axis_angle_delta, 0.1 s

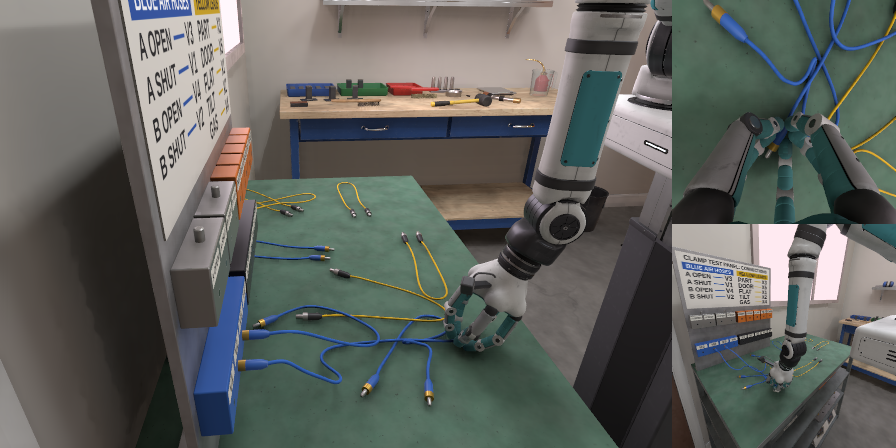R 447 214 20, 42 -1 -91, -32 -94 -13, 15, tips 0 -14 147, 14 -4 147, 8 11 147, -9 17 147, -16 -8 147. Base. Camera 662 797 520, 0 -90 -45, -100 -1 1

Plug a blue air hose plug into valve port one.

position: 0.1 0.0 -0.1; rotation: 0.17 -0.86 0.48 0.2; gripper: 0.0; thumb: 0.0 0.7 -0.5; index: -1.1 0.3 -0.8; middle: -0.7 -1.0 -0.8; ring: 0.7 -1.3 -0.8; little: 1.5 0.8 -0.9
base: 0.0 0.0 0.0
